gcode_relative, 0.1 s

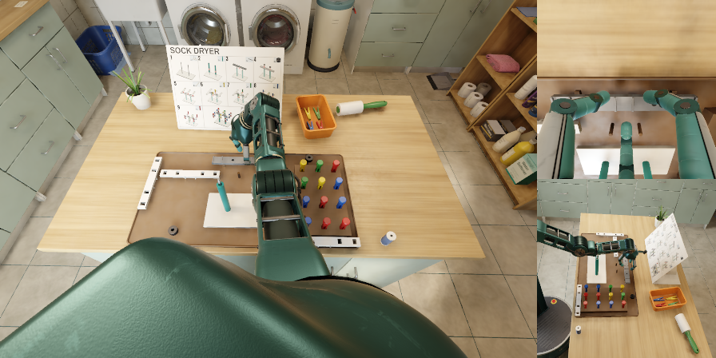R 434 480 916, 0 0 -100, 22 -98 0, 57, tips 0 -37 153, 32 18 153, -32 18 153. Base. Head 43 57. Camera 81 49 1584, 40 38 -83, 69 -73 0

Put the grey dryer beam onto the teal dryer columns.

G91 G1 X-0.6 Y-0.5 Z-4.9 A0.0 B0.0 C0.0 S57.2
